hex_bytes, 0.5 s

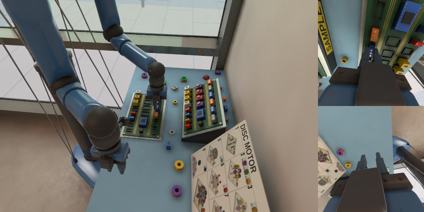R -137 572 287, 0 100 0, -98 0 20, 30. L -11 718 700, 1 100 -1, -99 1 11, 15. Base. Camera 761, 0 72 70, 100 0 0

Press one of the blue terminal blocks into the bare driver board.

800800800800800800AE380080681F800800800FFF800800800
